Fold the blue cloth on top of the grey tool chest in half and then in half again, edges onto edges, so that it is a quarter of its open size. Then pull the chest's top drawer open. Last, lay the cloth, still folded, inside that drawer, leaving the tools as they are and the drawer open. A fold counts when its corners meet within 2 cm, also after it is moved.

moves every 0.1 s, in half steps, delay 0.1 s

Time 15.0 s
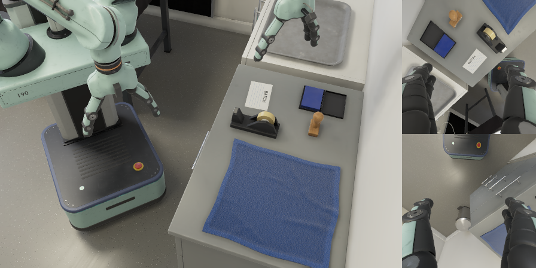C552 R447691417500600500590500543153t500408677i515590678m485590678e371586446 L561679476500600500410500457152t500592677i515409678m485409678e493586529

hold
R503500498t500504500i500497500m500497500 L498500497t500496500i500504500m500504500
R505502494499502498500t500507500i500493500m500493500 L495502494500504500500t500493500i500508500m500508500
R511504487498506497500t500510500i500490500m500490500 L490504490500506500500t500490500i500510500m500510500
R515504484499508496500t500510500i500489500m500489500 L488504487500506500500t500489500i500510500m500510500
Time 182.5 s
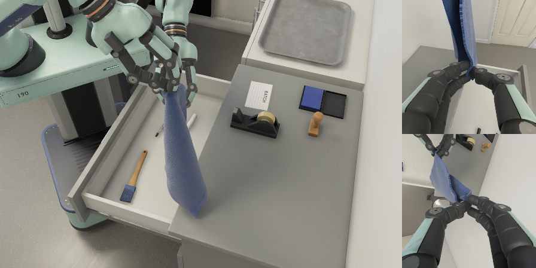C552 R481633391556583491582444488000t500492677i515506678m485506679e370626409 L483686424501562422400506503000t500511677i515494679m485494679e438572508

R478510494540562501500 L495486531520506498500
R478510494538562502500e498506497 L497484527520506498500
R478512494538564502500e502510496 L496482525520506498500
R480514492538566502500 L496480525520506498500
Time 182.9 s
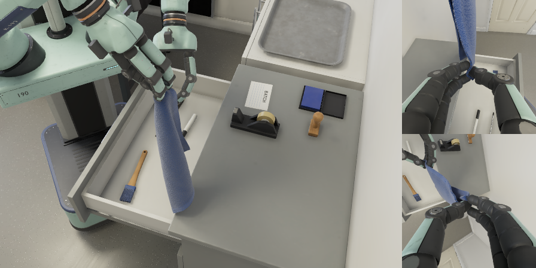C552 R476636389551586491564455438000t500492677i515506678m485506679e369627408 L482683431499573432401507508000t500511677i515494679m485494679e439568521

R480512492537566500500 L496480525520506498500e456500504
R480512492536566501500 L498478524520506498500e451504494
R481512491536566501500 L501476522522506499500
R484512492533568501500 L501474519522506499500
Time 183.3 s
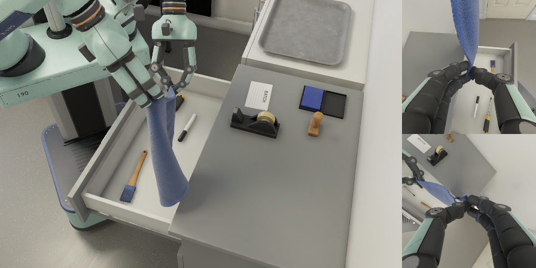C552 R472639388546588491525477406000t500492677i515506678m485506679e369629407 L482678436498582443401508513000t500511677i515494679m485494679e430568523

R484512492533568501500e504508499 L501474514520506498500
R487512489531566502500e508510501 L502472513520506498500
R490512490531566502500e511506502 L505472511522506499500
R493510487528566502500 L509470509522506499500
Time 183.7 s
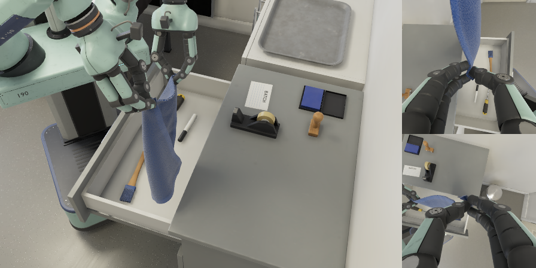C552 R469641385541591491477501403000t500492677i515506678m485506679e370630407 L482672440498590456402507519000t500511677i515494679m485494679e420570518

R495510489526566501500e506494505 L509470506520506498500
R497510490526564501500e509492509 L511470505518506497500
R497510490524562500500e512494506 L510470503519504499500
R497512490523560501500e507492507 L510470500519504499500
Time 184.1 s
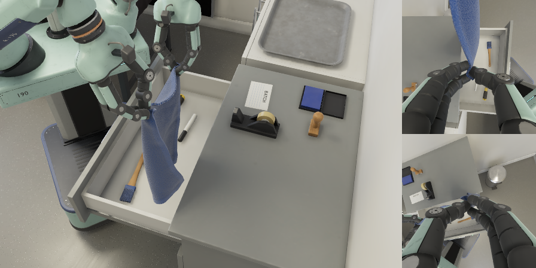C552 R468644383536593491434518427000t500492677i515506678m485506679e372630407 L484666442498595469403506524000t500511677i515494679m485494679e417572513

R496510488521560502500 L508470497516506498500
R496508488520558500500 L508470497516506498500
R499508491518554501500e506492508 L508470497516504498500
R499510491516552501500 L508472494514504499500
